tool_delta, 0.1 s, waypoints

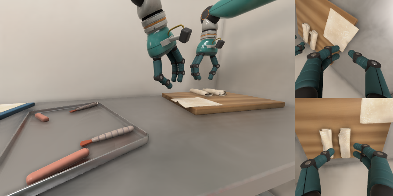R 251 12 519, 0 100 0, -98 0 -21, 47, tips 0 -33 145, 12 32 146, -12 31 147. L 78 22 362, 38 87 31, -67 49 -56, 21, tips 0 20 145, 12 -19 146, -12 -18 147. Base. Head -18 12. Camera 963, 0 21 98, 100 0 0

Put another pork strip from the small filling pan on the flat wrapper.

R500500500501500500501t500500500i500500500m500501500 L499500496500500499501t500500500i500500500m500500500 B500500500
